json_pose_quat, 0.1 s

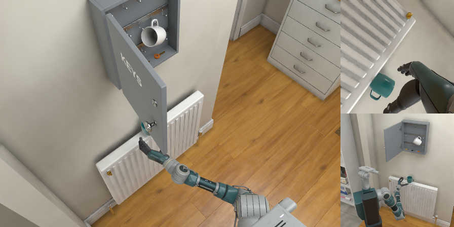R 457 -545 795, 20 -98 0, 98 20 1, 96, tips 15 -12 123, 21 106 124, 4 107 125, -13 107 122, -28 104 102. Camera 329 124 2089, 4 -54 -84, -100 -7 0
{"arm": {"position": [0.457, -0.545, 0.795], "rotation": [0.551, 0.449, 0.545, -0.446], "gripper": 0.096, "thumb": [0.015, -0.012, 0.123], "index": [0.021, 0.106, 0.124], "middle": [0.004, 0.107, 0.125], "ring": [-0.013, 0.107, 0.122], "little": [-0.028, 0.104, 0.102]}}

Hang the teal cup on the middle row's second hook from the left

{"arm": {"position": [0.465, -0.560, 0.793], "thumb": [0.015, -0.005, 0.124], "index": [0.021, 0.101, 0.125], "middle": [0.004, 0.104, 0.125], "ring": [-0.013, 0.104, 0.122], "little": [-0.028, 0.102, 0.103]}}
